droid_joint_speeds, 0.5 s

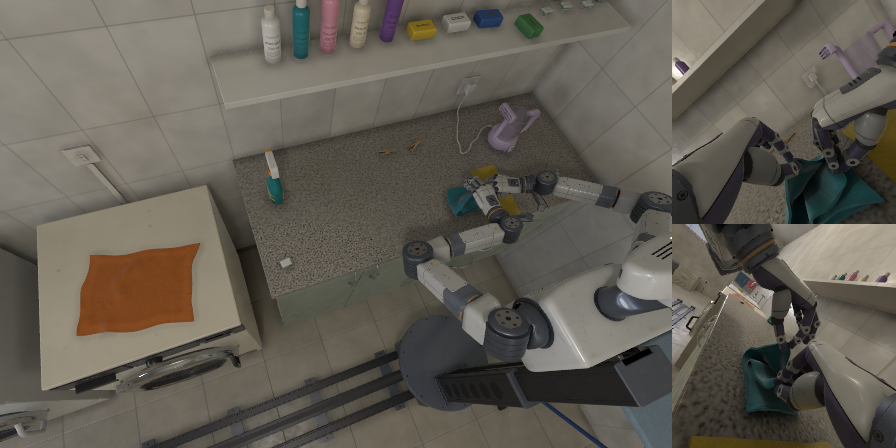R joints 65 61 -92 98 -17 26 81, 533 -145 51, 21 52 -83, 31 77 56, 0, tips 14 41 124, 21 50 126, 2 47 125, -13 47 121, -28 49 110. L joints 55 9 -85 109 -15 -94 82, 535 -82 102, 56 -3 -83, -82 4 -56, 22, tips 25 -35 126, 21 -51 123, 4 -93 126, -12 -94 122, -28 -95 107. Torso joints 754. Base. Camera 123 729 1196, 37 -23 -90, -34 -94 10

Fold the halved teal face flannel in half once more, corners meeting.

[0.05, 0.00, -0.03, 0.06, -0.03, -0.05, 0.06, 1.00, 0.000, 0.000, 0.000, 0.000, 0.000, 0.000, 0.000, 0.000, 0.000, 0.000, 0.000, 0.000, 0.000, 0.000, 0.000, 0.00, 0.03, 0.01, 0.04, 0.01, 0.00, -0.01, 0.93, 0.000, 0.000, 0.000, 0.000, 0.000, 0.000, 0.000, 0.000, 0.000, 0.000, 0.000, 0.000, 0.000, 0.000, 0.000, 0.000, 0.000, 0.000, 0.000]
